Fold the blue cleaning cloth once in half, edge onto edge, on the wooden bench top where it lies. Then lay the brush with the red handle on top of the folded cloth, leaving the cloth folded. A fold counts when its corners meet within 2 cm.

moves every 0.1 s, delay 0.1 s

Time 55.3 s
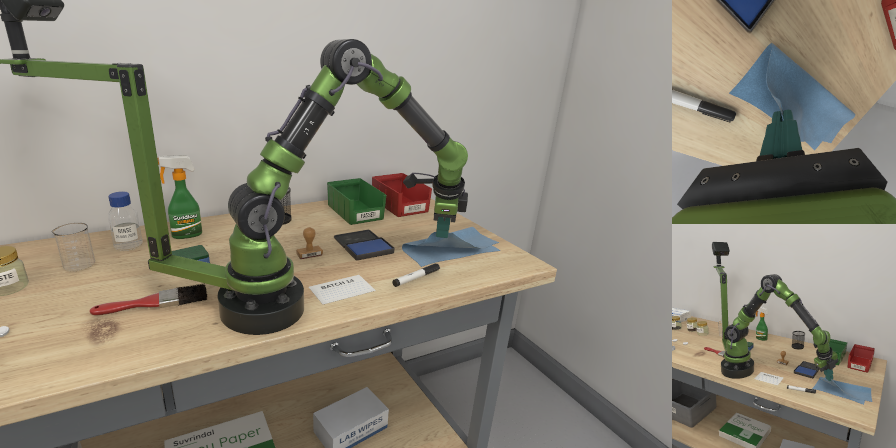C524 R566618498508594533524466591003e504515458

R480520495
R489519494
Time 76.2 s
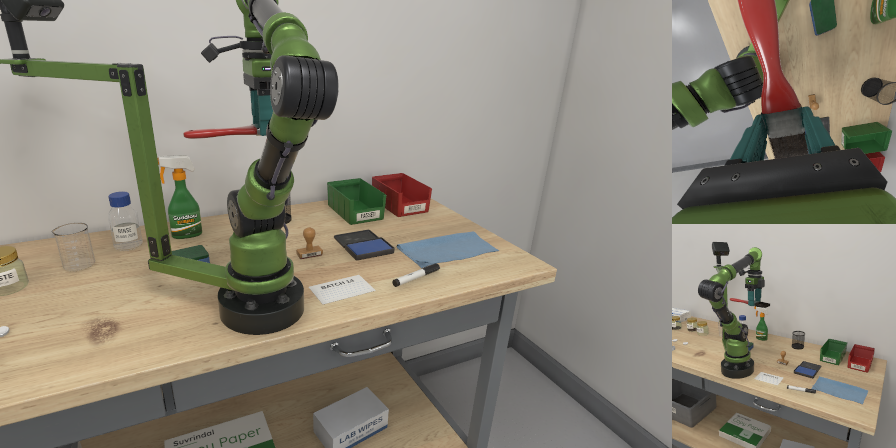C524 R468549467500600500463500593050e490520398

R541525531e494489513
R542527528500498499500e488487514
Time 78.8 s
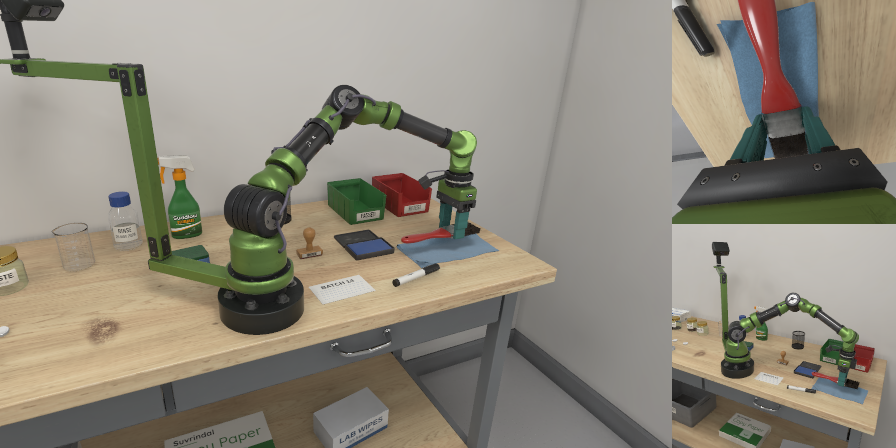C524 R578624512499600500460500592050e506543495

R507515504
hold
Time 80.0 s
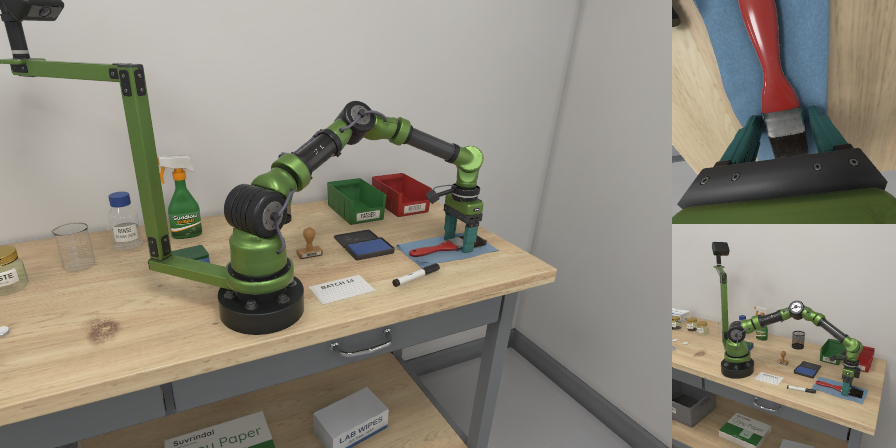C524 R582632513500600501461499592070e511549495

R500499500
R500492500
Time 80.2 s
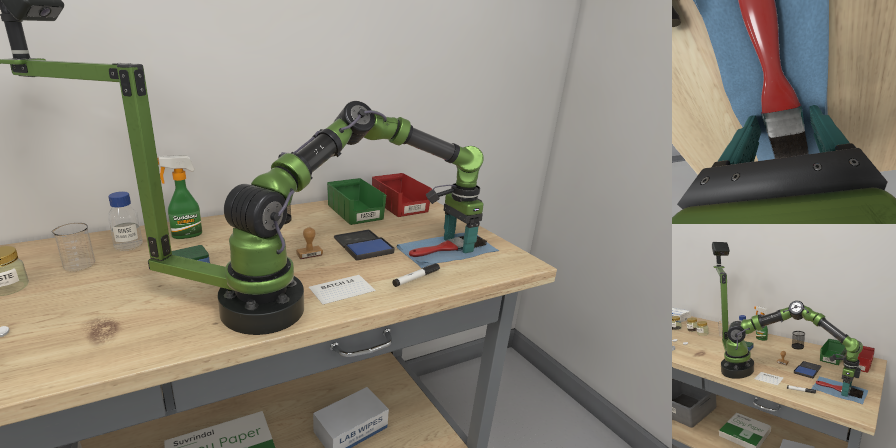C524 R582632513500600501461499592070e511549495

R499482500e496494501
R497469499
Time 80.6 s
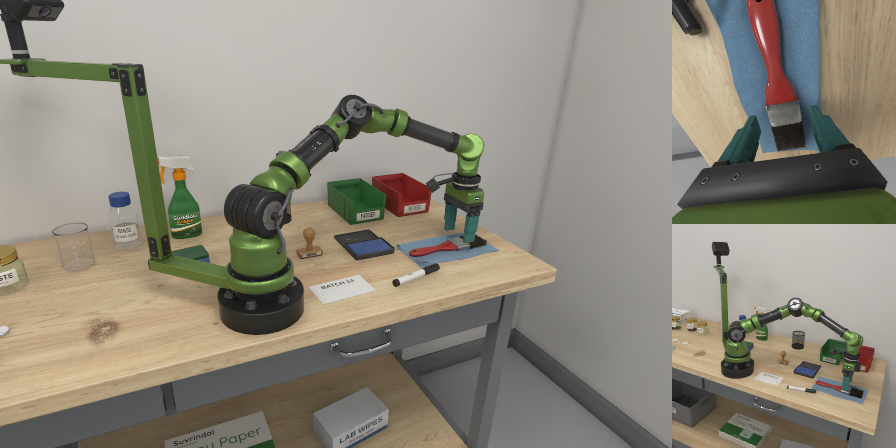C524 R582622513500600501461499592070e509546495

R482455489
R479458487
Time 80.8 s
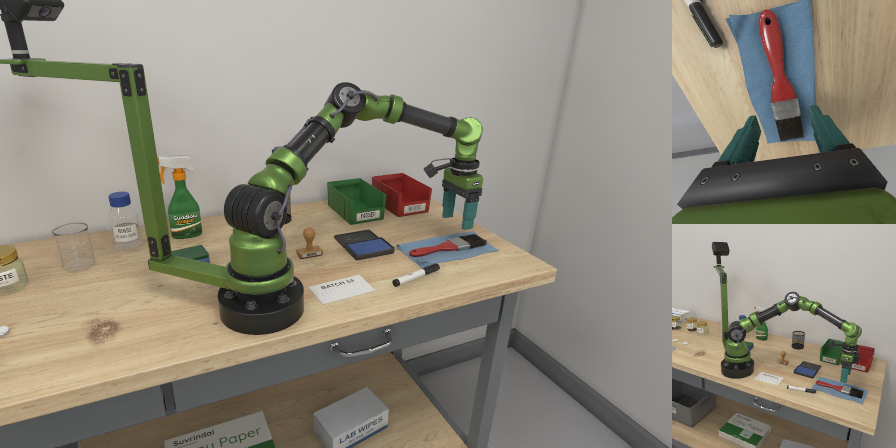C524 R578612511500600501461499592070e505540493

R479463487
R483473490
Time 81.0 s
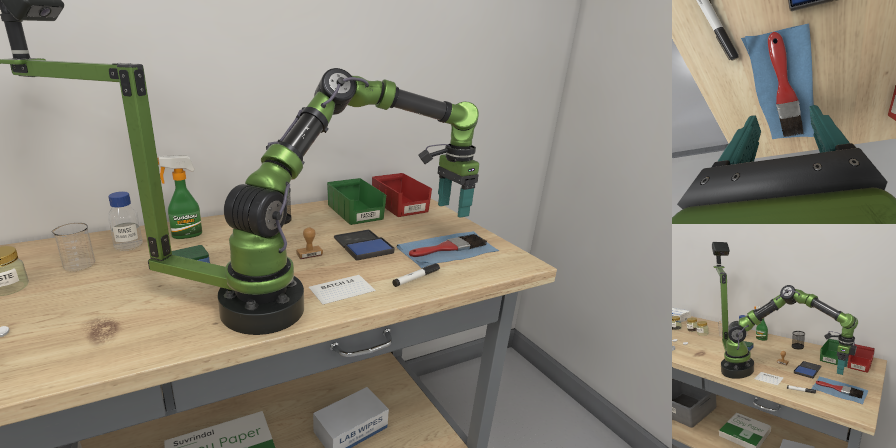C524 R574604508500600501461499592070e500532491

R489482493
R494491496
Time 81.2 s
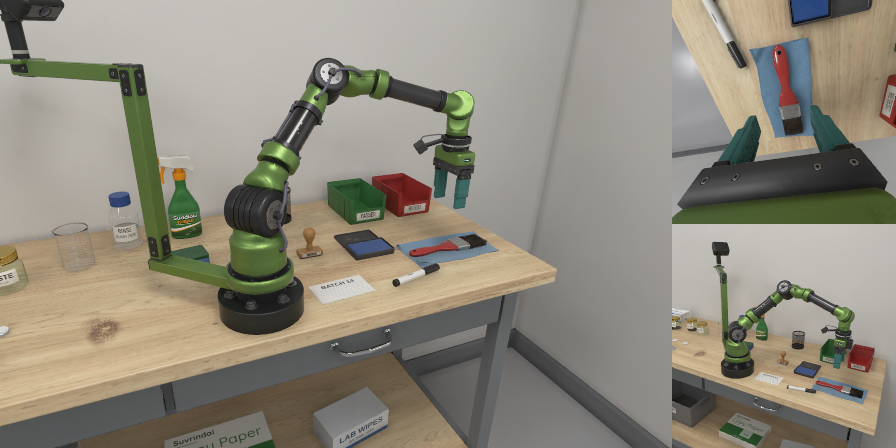C524 R571598506500600501461499592070e496527489

hold
hold
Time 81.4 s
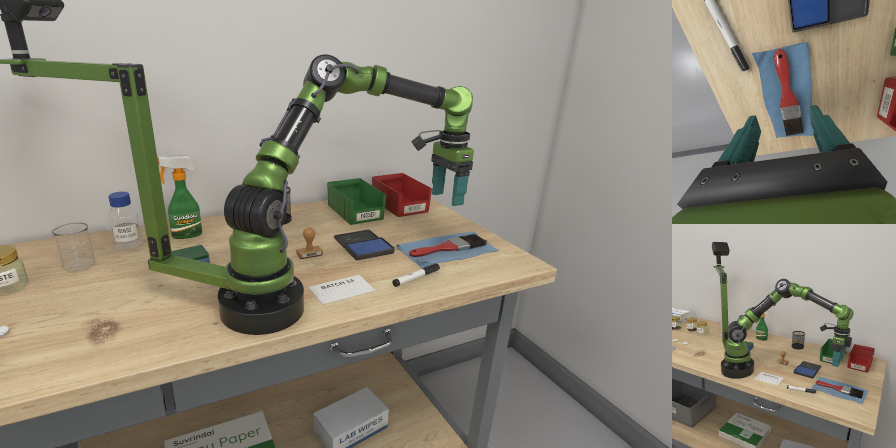C524 R570597505500600501461499592070e495526488

hold
hold
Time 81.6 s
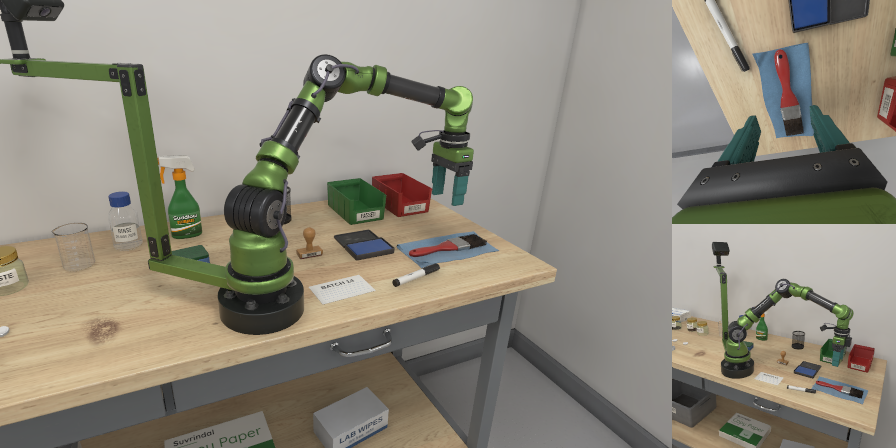C524 R570597505500600501461499592070e495526488

hold
hold
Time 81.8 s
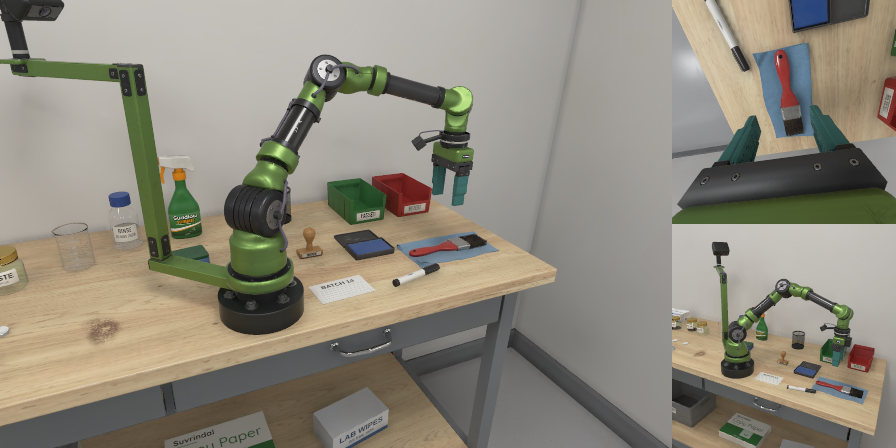C524 R570597505500600501461499592070e495526488

hold
hold
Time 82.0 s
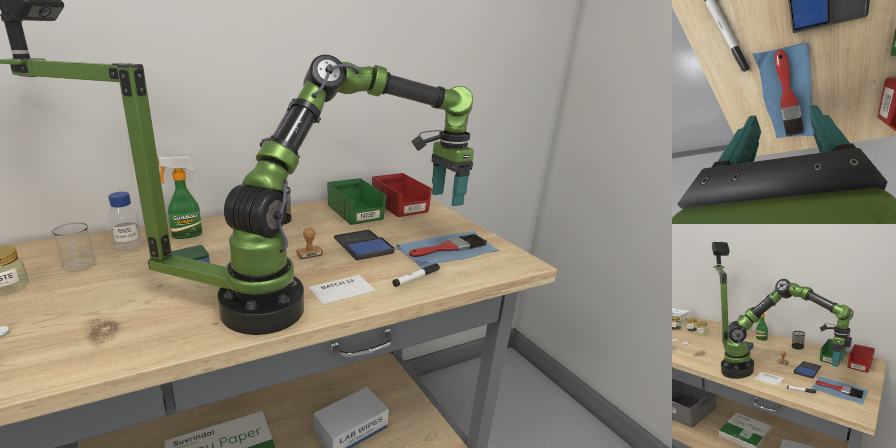C524 R570597505500600501461499592070e495526488

hold
hold
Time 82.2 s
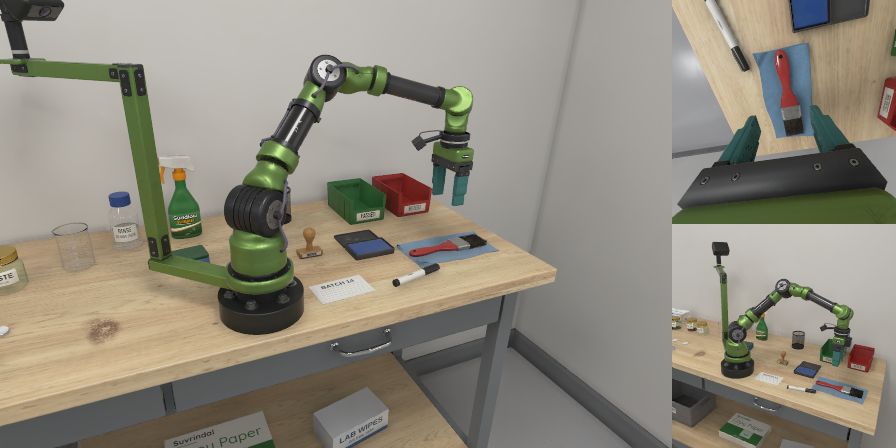C524 R570597505500600501461499592070e495526488

done
